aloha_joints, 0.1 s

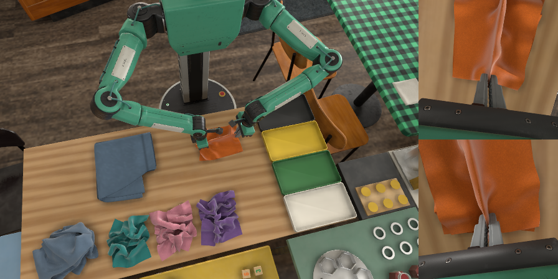R joints 89 30 -119 107 -99 55 -10, 508 -90 16, 1 14 -99, 100 -3 0, 4. L joints 77 37 -98 110 -101 65 -17, 511 76 58, 0 -26 -97, -100 1 0, 4. Torso joints 651. Base. Camera 1034 -239 1293, -39 13 -91, 25 97 3
[1.351, 0.645, -1.706, 1.911, -1.756, 1.127, -0.297, 0.04, 1.557, 0.532, -2.069, 1.874, -1.728, 0.955, -0.168, 0.04, 0.651, 0.000, 0.000, 0.000]

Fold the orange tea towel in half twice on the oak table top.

[1.364, 0.640, -1.707, 1.921, -1.756, 1.148, -0.281, 0.04, 1.567, 0.543, -2.065, 1.886, -1.717, 0.963, -0.172, 0.04, 0.650, 0.000, 0.000, 0.000]
